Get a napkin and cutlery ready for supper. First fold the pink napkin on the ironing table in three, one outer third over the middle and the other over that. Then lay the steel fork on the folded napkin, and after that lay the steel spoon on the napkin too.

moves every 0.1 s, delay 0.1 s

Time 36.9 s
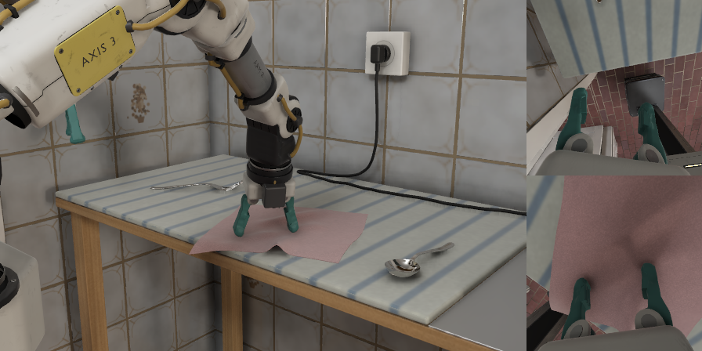C514 R497582472495596527598500520072e471492397 L413551511509599504537500407072e378467443

R499502503500509500500
R499502502500508500500
R500502501500506500500
R500502501
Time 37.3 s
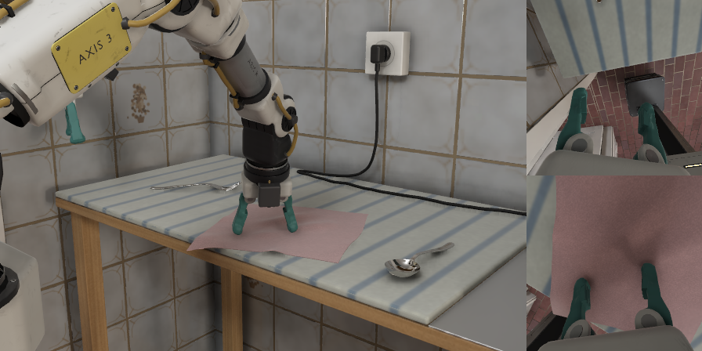C514 R497582473498596527600500510072e469491398 L413551511509599504537500407072e378467443

R500502500
hold
hold
R500491501502508499490
R500480503503515499490
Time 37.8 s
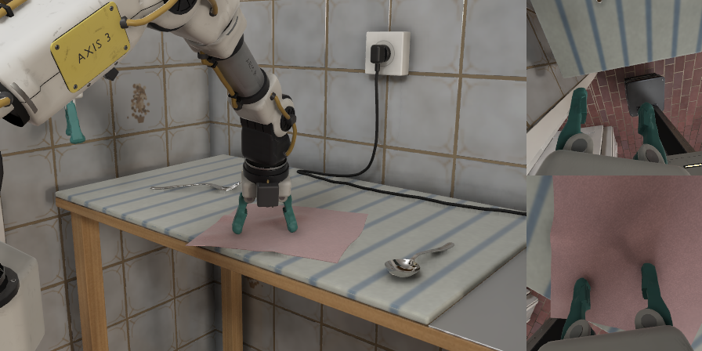C514 R497582473498596527600500507072e468491399 L413551511509599504537500407072e378467443

R499475508504519498474
R498478513504520498500
R496484520504520498500
R495488526504519497500
